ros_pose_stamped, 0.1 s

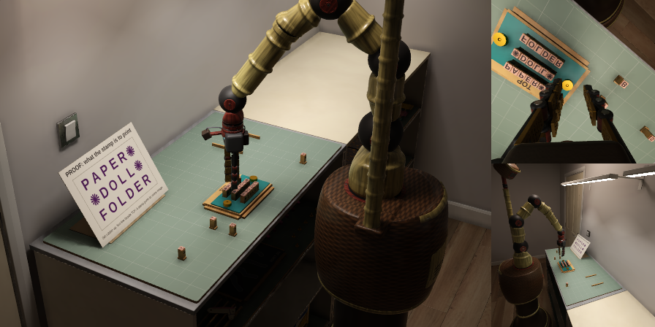R 449 132 1045, 0 0 -100, -62 79 0, 35. Base. Camera -504 1770 2228, 42 -75 -51, -87 -49 0
pose: {position: {x: 0.4493, y: 0.1317, z: 1.0451}, orientation: {x: -0.326, y: 0.945, z: -0.001, w: 0.001}}
gripper: {position: 0.0345}
base: {forward: 0.0000, left: 0.0000, turn_left: 0.000}

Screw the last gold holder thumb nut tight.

pose: {position: {x: 0.4286, y: 0.1322, z: 1.0881}, orientation: {x: -0.366, y: 0.930, z: 0.002, w: -0.005}}
gripper: {position: 0.0715}
